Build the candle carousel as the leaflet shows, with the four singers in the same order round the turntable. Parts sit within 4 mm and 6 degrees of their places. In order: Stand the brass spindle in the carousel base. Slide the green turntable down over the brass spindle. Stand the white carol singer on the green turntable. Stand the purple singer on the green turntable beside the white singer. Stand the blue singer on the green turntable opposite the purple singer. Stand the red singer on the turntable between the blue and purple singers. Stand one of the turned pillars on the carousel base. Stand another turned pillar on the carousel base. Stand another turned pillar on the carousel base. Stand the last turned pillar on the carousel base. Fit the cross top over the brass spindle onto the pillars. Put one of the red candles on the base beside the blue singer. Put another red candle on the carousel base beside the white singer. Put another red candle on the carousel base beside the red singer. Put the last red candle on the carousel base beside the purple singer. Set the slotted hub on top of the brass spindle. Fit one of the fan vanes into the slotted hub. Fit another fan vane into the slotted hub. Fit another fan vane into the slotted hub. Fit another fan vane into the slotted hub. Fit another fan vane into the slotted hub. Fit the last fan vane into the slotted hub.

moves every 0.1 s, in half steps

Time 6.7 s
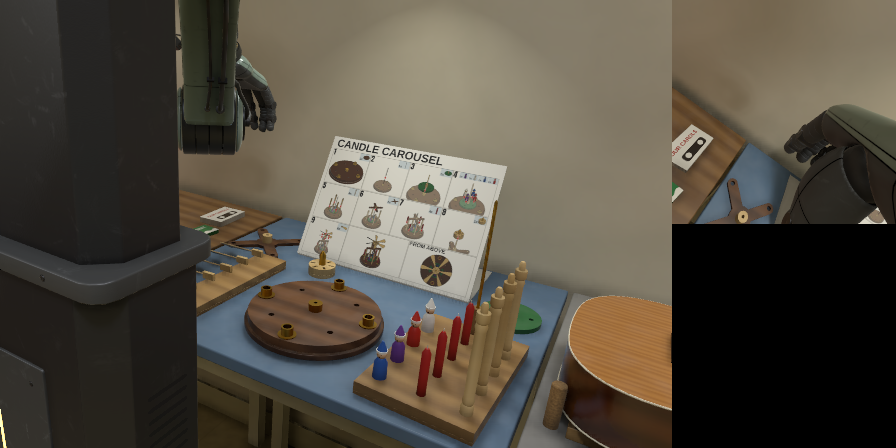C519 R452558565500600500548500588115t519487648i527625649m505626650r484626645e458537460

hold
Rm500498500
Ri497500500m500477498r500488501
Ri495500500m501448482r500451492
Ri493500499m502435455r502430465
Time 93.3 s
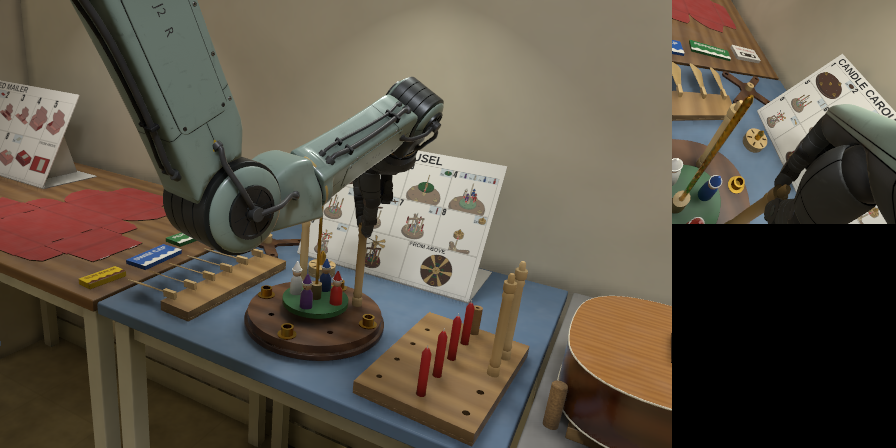C519 R521583486499600504481496598004t519540649i521572650m508555576r486552568e476546394

hold
R500500500
hold
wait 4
R500498500t503512497i502488497
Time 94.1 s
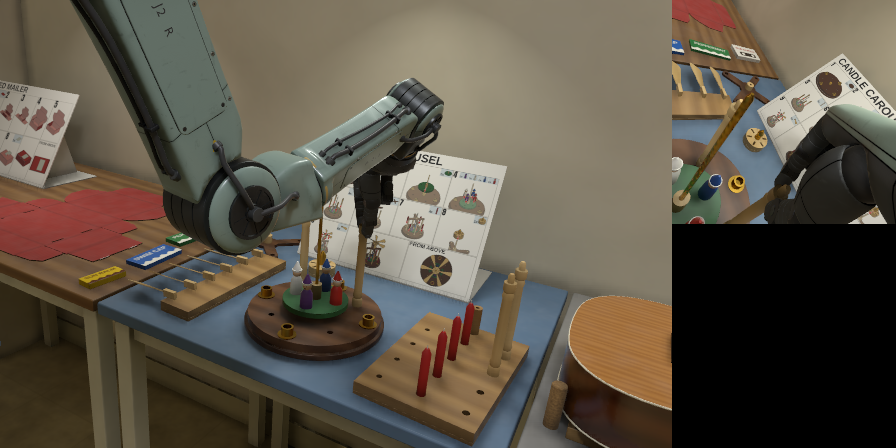C519 R521583486499600504481495598004t519540649i521572650m508555576r486552568e476546394

Rt501505499i501495499
Rt500499500i500500499
Ri500501500
Rt500499500
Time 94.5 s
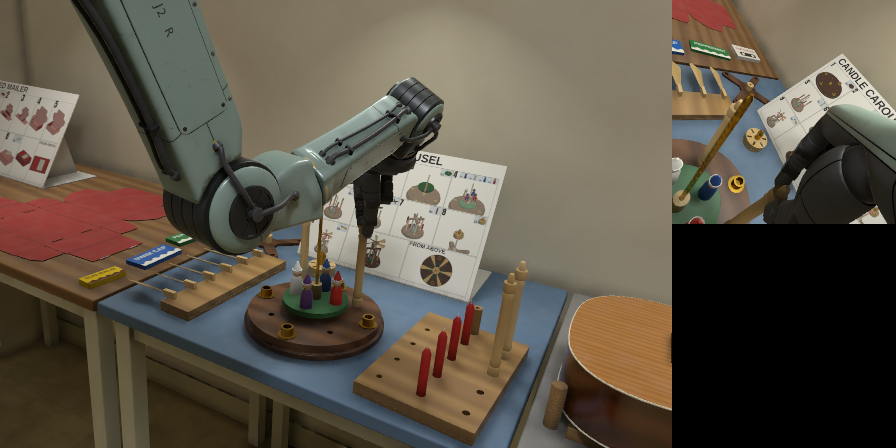C519 R521583486499600504481496598007t519538649i521573650m508554576r486552568e476546394

Ri500501500
Rt500498500i500502500
R500496500t500494499i499506499m500500502r500499502
R500484500t500492499i499508499m500499506r500498506
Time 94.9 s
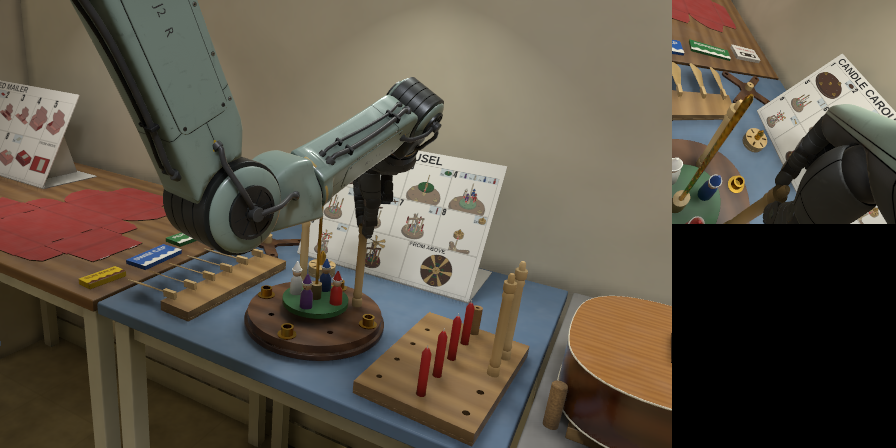C519 R521583486499600504481496598009t519537649i521575651m508554576r486552568e476546394

R500472500m500498509r500499506
R502464499i499504500m500499505r500499507
R506460494m500498505r500499506
R521464482501500502500m500499504r500498505
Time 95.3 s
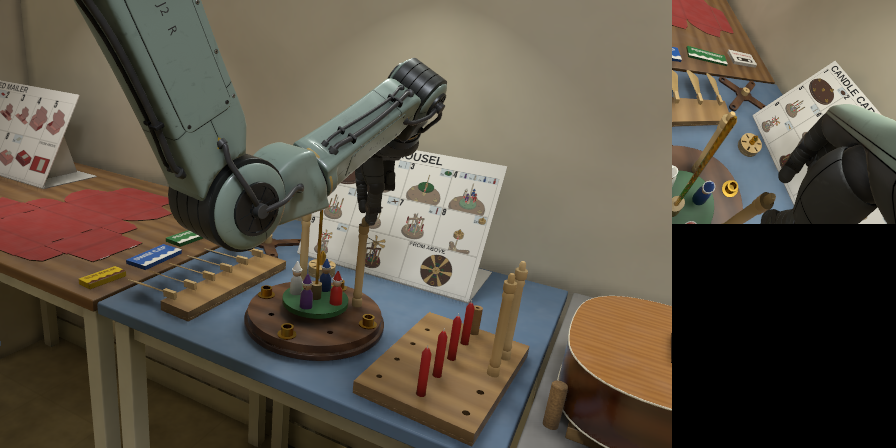C519 R522575485499600505481495598019t519530648i520583650m508552584r487549577e477545395

R541472467m500499504r500499503
R561482450500502500500m500500503
R575486436m499501502
R585492425500502500500
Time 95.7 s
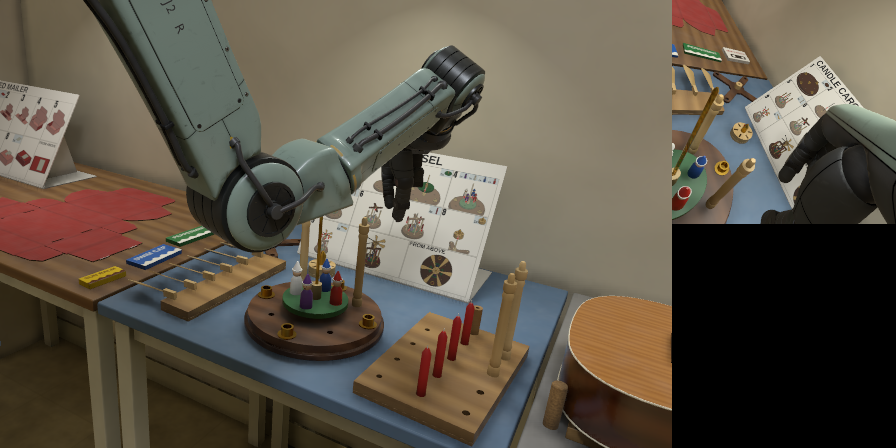C519 R534570475499600506482494598019t519529648i520583650m508551588r487548579e483544392

R589496420498502501500m500501502
R588498418498504501500
R586500419
R584502420499502498500
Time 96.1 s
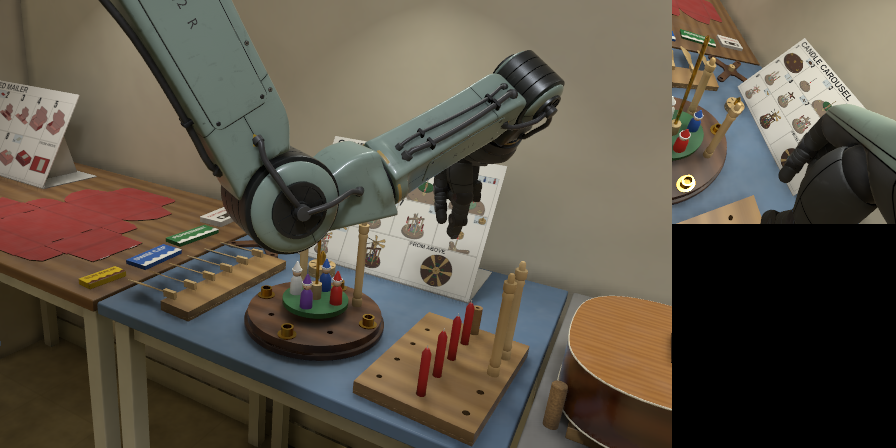C519 R551570459499600506484494599019t519529648i520583650m508552590r487548579e493541387

R580506425499502498500
R571510436
R561512450
R544516465499502498500
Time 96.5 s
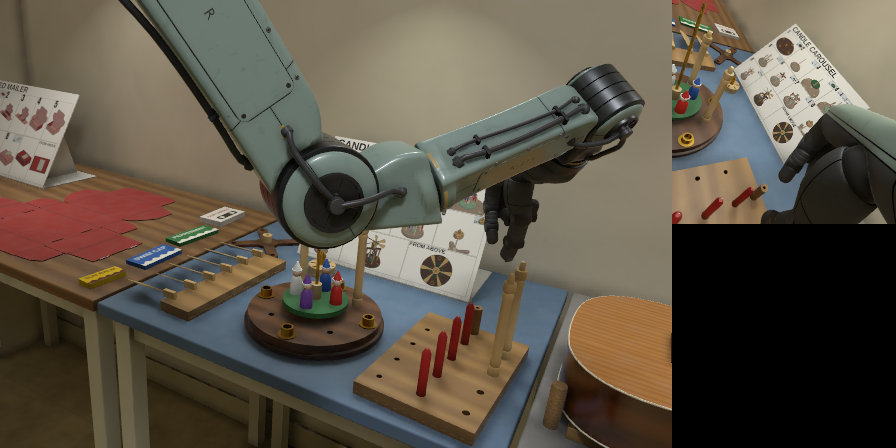C519 R570572442499600506485494599019t519529648i520583650m508552590r487548579e502537383

R527520476
R513524487
R503524498
R498516501
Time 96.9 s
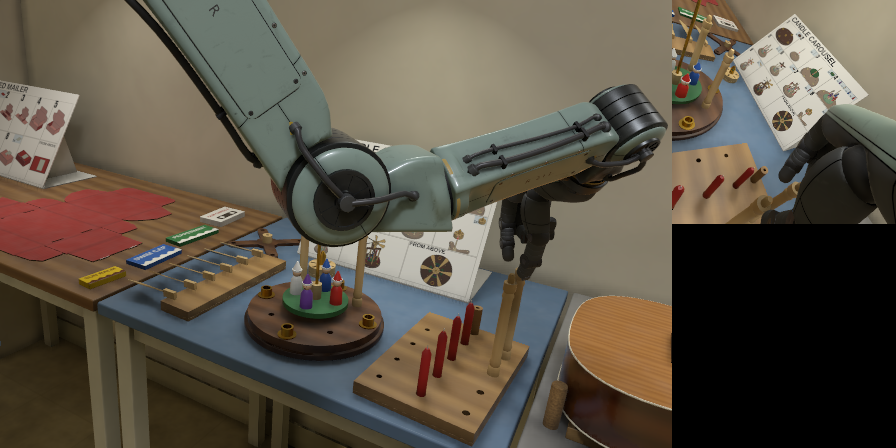C519 R574577439499600506486494599019t519529648i520583650m508552590r487548579e504536382

R498506501
hold
hold
R499516503
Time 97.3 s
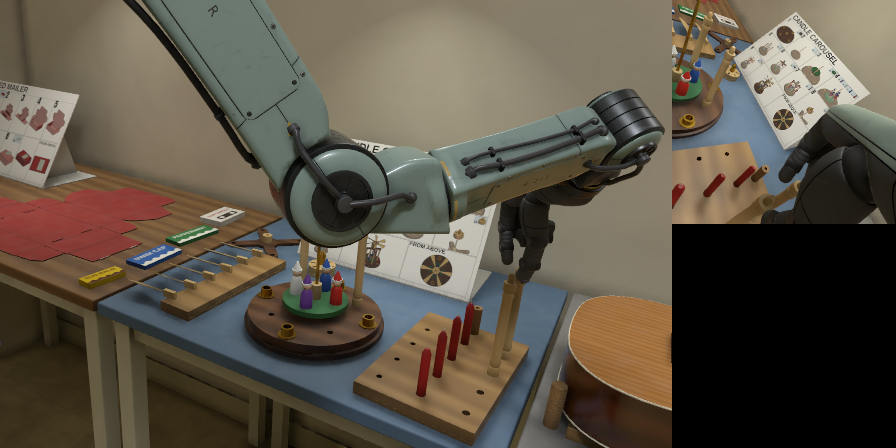C519 R574578439500600506486494599019t519529648i520583650m508552590r487548579e503537382

R499532506498502501500
R499534506
R498528504t500501500i500498500
R498516501t500504500i500495500
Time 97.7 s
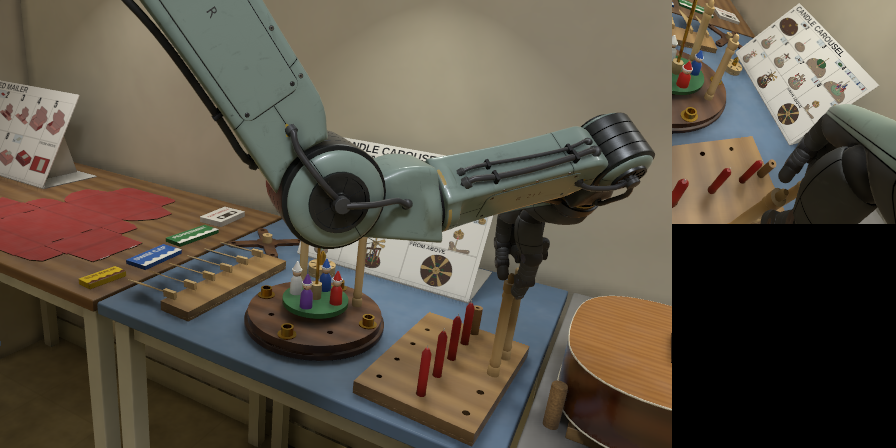C519 R573585440499600505487495599018t519530648i520583650m508552590r487548579e503537382

R500504500
Ri501495500
Rt500503500i501495500
R500500500i501495500
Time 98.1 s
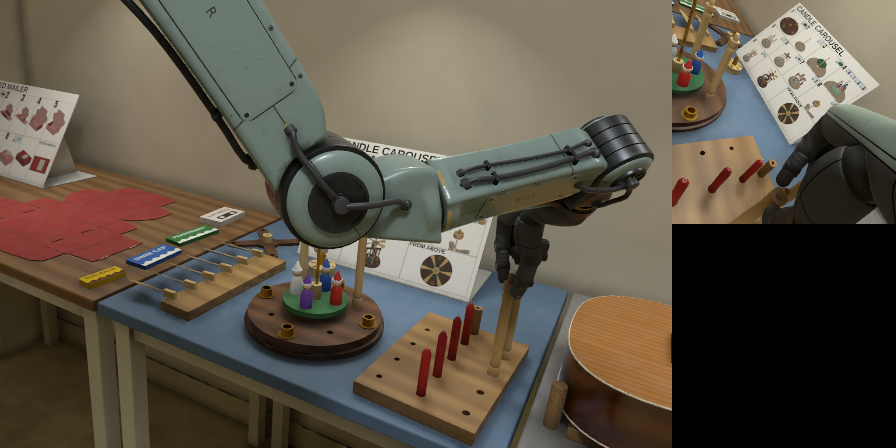C519 R573585440499600505487495599011t519534648i521576650m508552590r487548579e502537382

Rt500503500i500495500
Rt500503500i500495500
Rt500503500i500495500
Rt500504500i501495500
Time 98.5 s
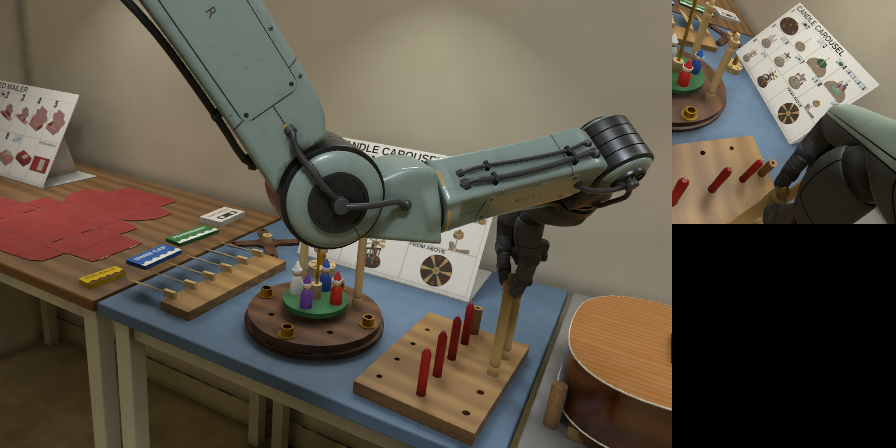C519 R573585440499600505487495599007t520536649i521571651m508552590r487548579e502537382

Rt500502500i500497499m500500499
R500498500t500507498i501493497m500500497r500500498
R500492500t501512496i502488495m500499496r500500496
R501480502m500500496
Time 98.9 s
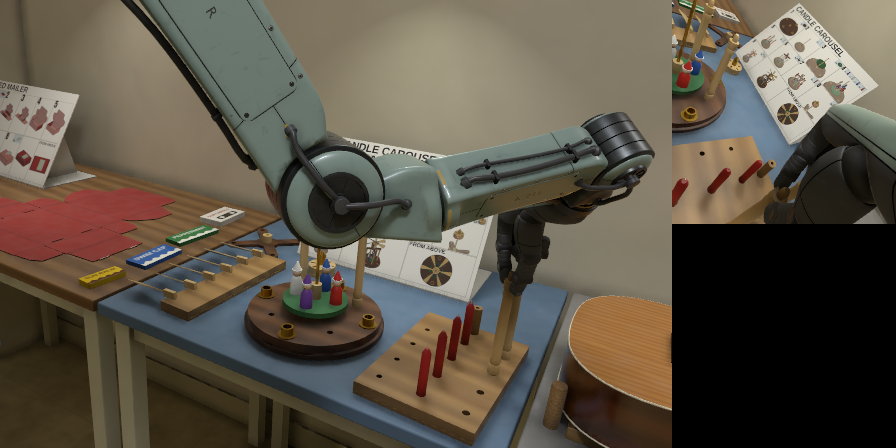C519 R574584440499600505487495599005t519537648i522570650m508552587r487548577e502537382

R498468501t502513497m500500496r500500496
R493460500i502489497m500500496r500500497
R484452501m500500496r500500497
R464440504500498500500m500500496r500501497
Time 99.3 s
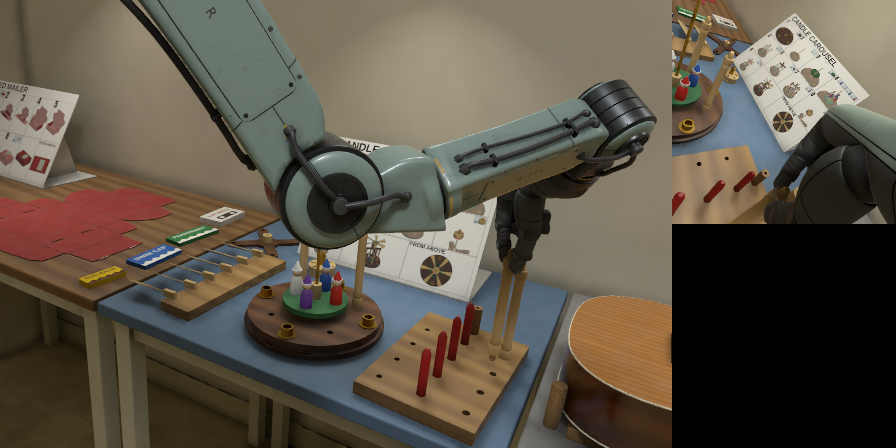C519 R571574440500600505487495599004t519538648i522570650m508552582r487548573e502537382

R444434505
R421436510500498500500m500500496r500501497
R405442518500498500500
R394460527m500501497r500501497
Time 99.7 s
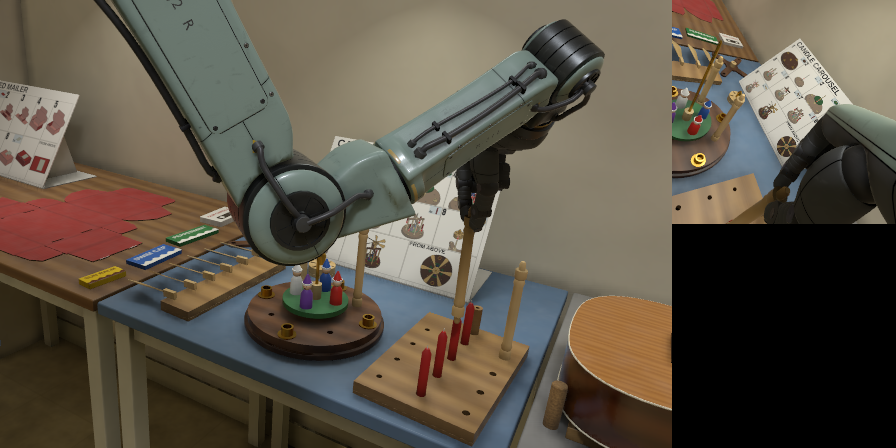C519 R556561443501600505486495599004t519538648i522570650m508552578r487550570e493542382

R390480532499498503500
R387496534500496504500
R386504532t503512497m500501499r500501499
R384510533499498506500
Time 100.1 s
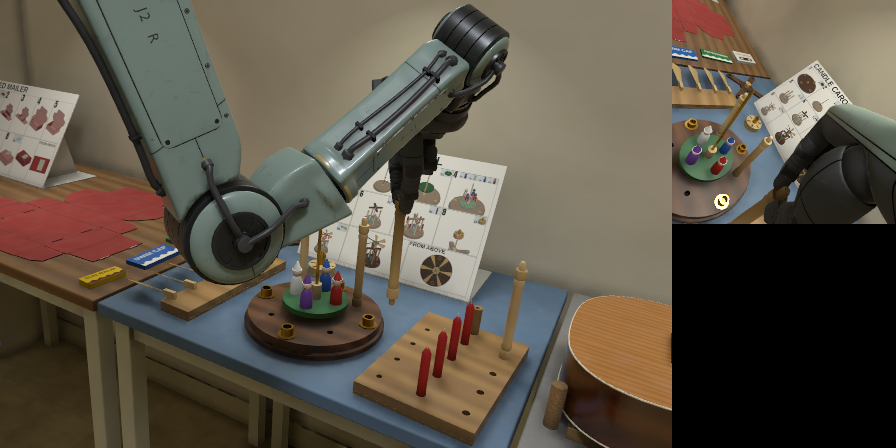C519 R528559451500600505484495599005t519538648i522570650m508554576r486551568e478548382

R385516535
R386518537499496503500
R390520536
R393526540
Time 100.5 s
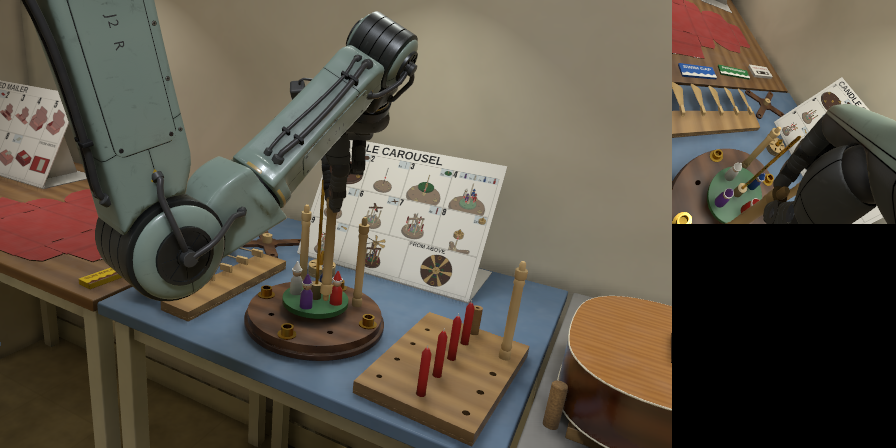C519 R503563459499600504483496598005t520538648i522570650m508554576r486551567e464552378

R397530544
R416532546503498501500
R437534550
R457536544
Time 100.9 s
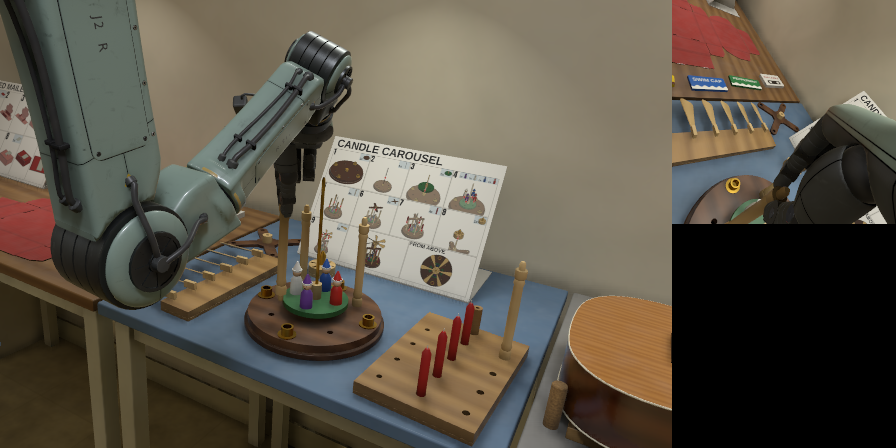C519 R487569468499600504482496598005t520538648i522570650m508554576r486551567e456553375

R472538534
R487534520
R497528507
R500518500502500499500
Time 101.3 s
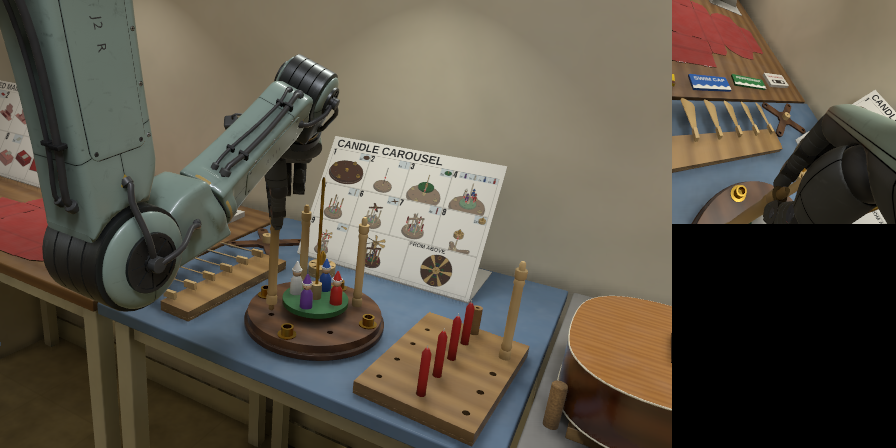C519 R483577473499600504482495598005t520538648i522570650m508554576r486551567e454554374

hold
hold
hold
R500502500
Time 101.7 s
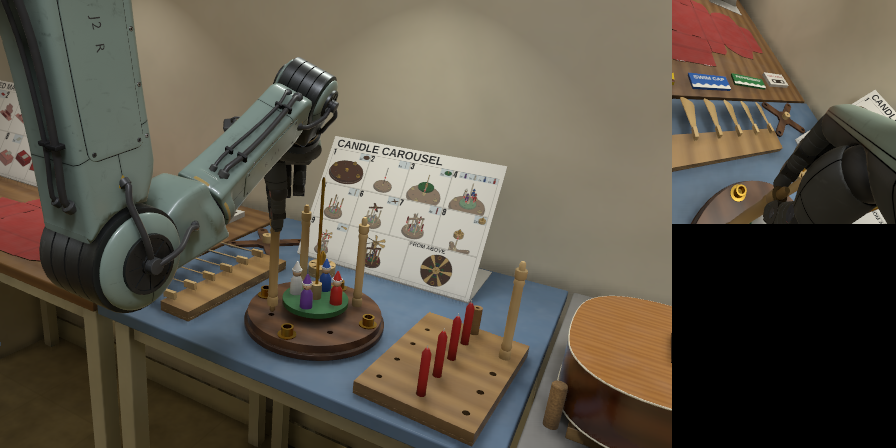C519 R483578473499600505482495598005t520538648i522570650m508554576r486551567e454554373

R498504501
R498508501
R498510501
R498510501
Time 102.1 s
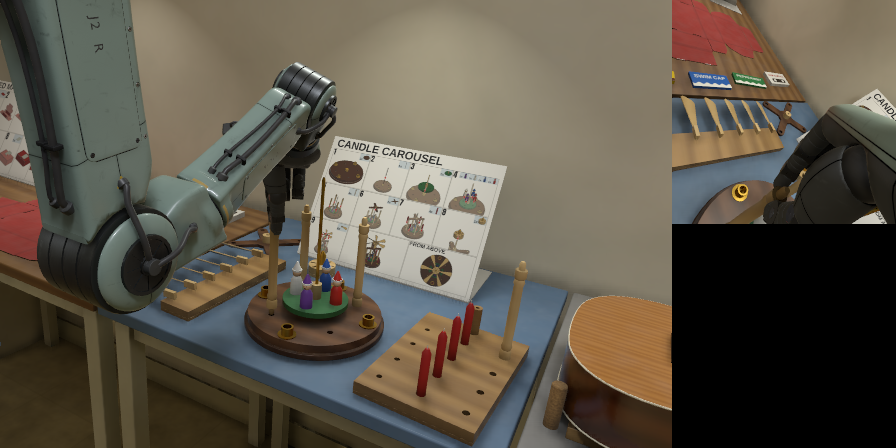C519 R482579473499600505482495598005t520538648i522570650m508554576r486551567e453554373

R500510500
R499508498
R499508498
R499508498502500499500
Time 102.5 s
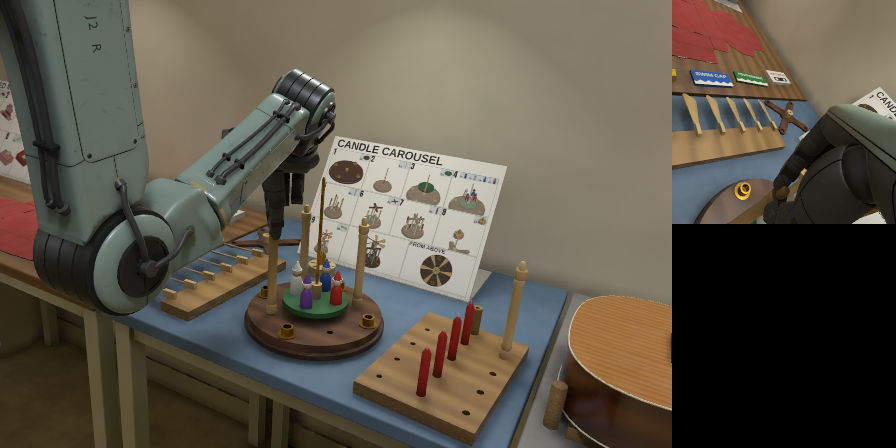C519 R482582473499600505482495598005t520538648i522570650m508554576r486551567e453554372

R499510498
R500508500
R500504500
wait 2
Rt502509497i501491497
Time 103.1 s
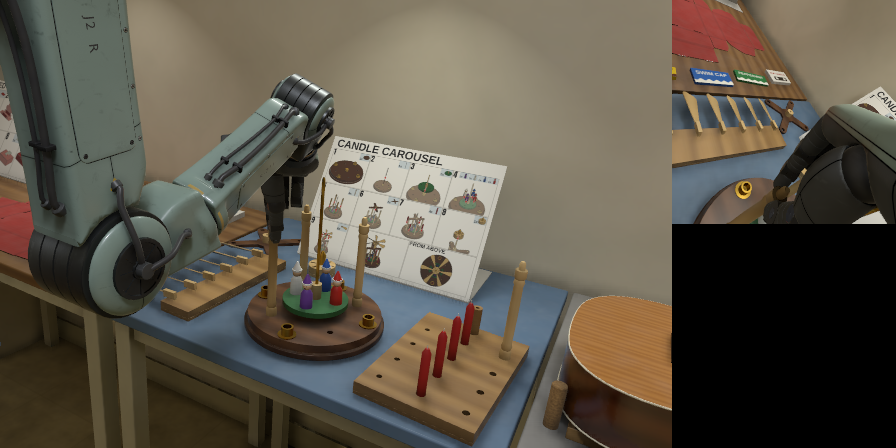C519 R482583473500600505482495598005t520538648i522570650m508554576r486551567e452554371

R500500500t501503499i500497499
Rt500499500i500501500
hold
Rt500499500i500501500
Rt500499500i500501500
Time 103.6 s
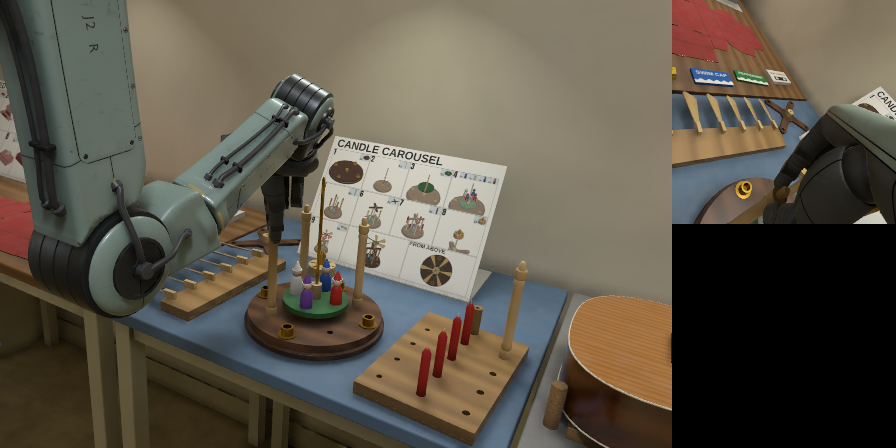C519 R482583473500600505482495598009t520535648i522572650m508554576r486551567e452554371

Rt500497500i500503500
R500496500t500494500i499508500m500499503r500499503
R500484500t500493500i498510500m500499504r500497507
R502468499t500495500m500499509r500497508
R503456498t500499500m500499505r500498508
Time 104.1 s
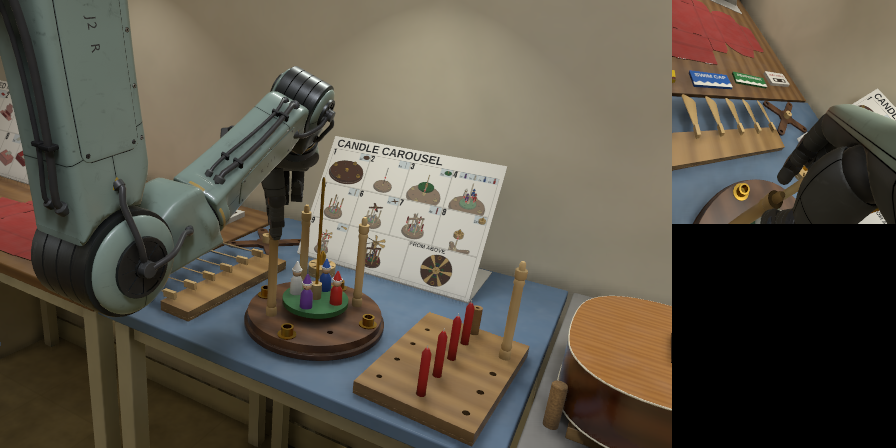C519 R482579472500600505482495598019t519529649i520582650m509553580r487548573e453554372

R507452493500502500500r500500506
R523454476500506500500m499500503
R543458459499508498500m499501504
R572466449499512498500
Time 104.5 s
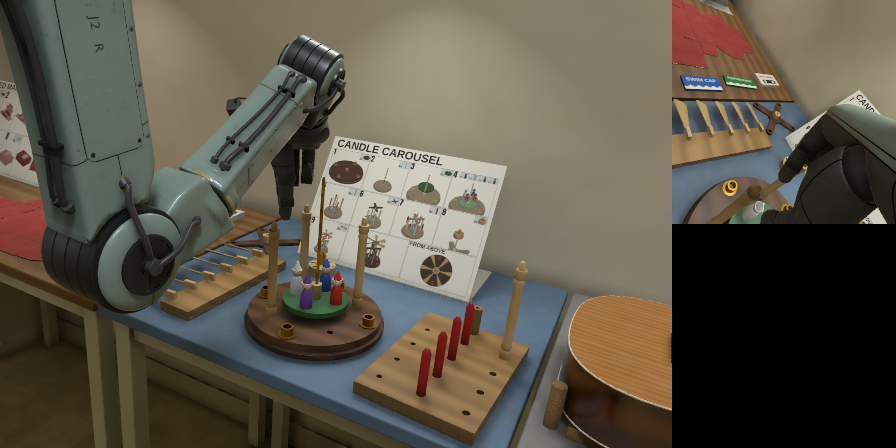C519 R487569467500600506485494599019t520529649i520583650m508552586r487548579e454554373

R598476450500518500500m500500503
R615488460500520500500m500500502
R621496471497520499500m500500502
R624504478497520499500
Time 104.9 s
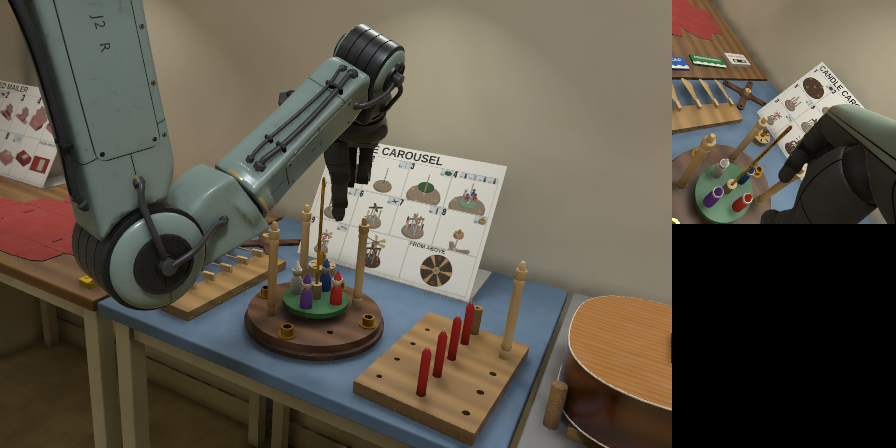C519 R511565458501600506500494600019t520529649i520583650m508553588r487548579e461553376

R625506485497520499500m500500501
R626506486499520498500
R627506488499520498500
R627508491499520498500
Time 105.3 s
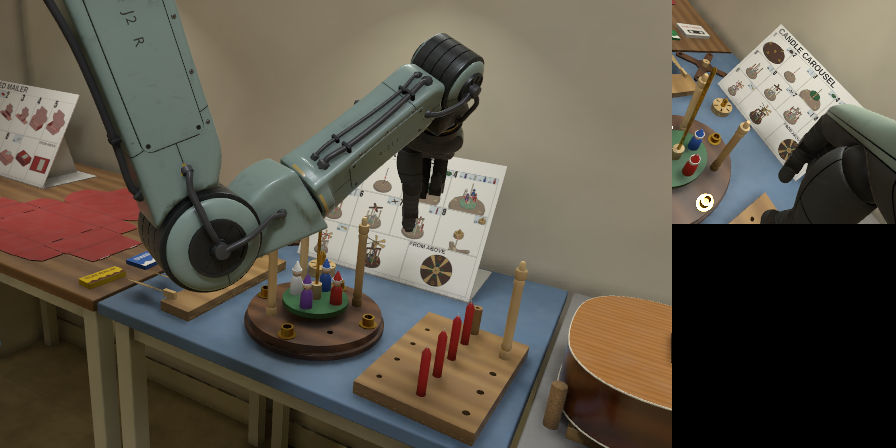C519 R539567455501600505514495599019t520529649i520583650m508553589r487548579e475549381

R626510493499522498500
R625512492500522500500
R621512492501520497500
R606514495501516497500
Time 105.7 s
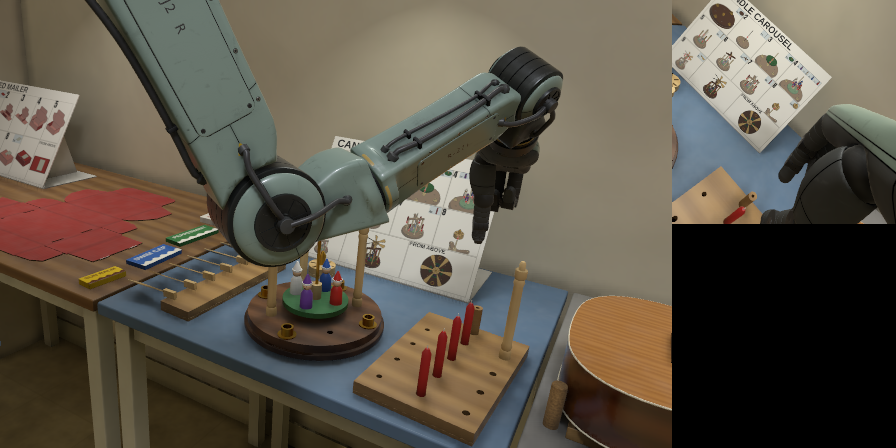C519 R563569454500600505528495596019t520529649i520583650m508553589r487548579e490543385

R588516496501514497500
R566520496501512497500
R544524498501508497500
R523526499
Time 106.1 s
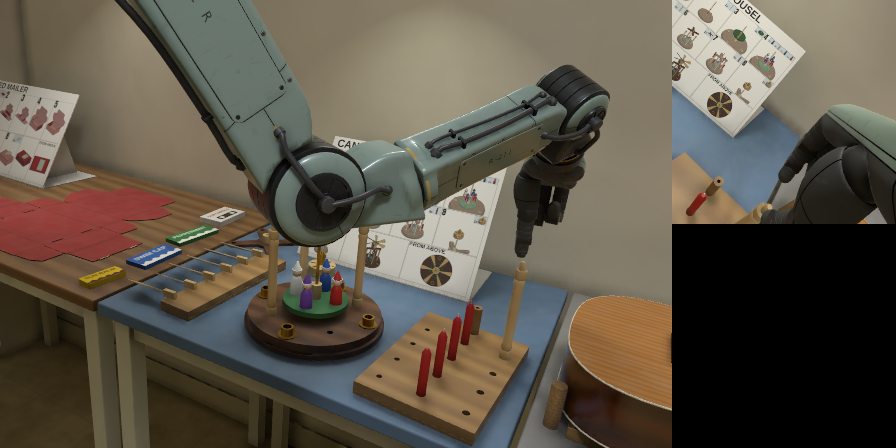C519 R581574453501600505537495593019t520529649i520583650m508553589r487548579e498539386

R507524500501502497500
R499516498
R497506499
hold
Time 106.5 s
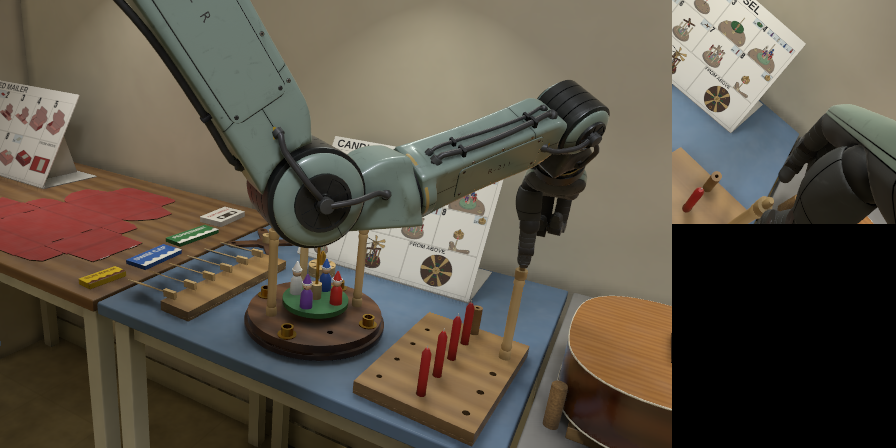C519 R582577453502600505538495592019t520529649i520583650m508553589r487548579e498539386

hold
R500518500
R500536500
R500538500
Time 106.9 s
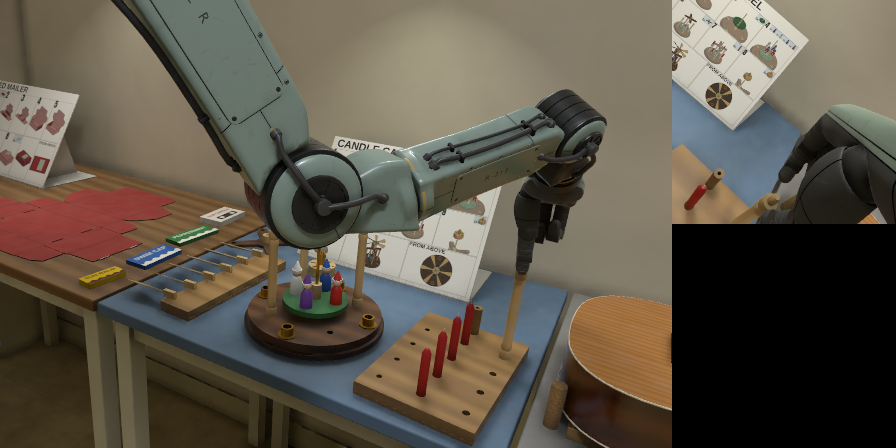C519 R582581453502600505538495592019t520529649i520583650m508553589r487548579e497539386

R500528500499500498500t500501500i500496499
R500516500t500504500i501493500
R500508500
Rt500504500i501495500
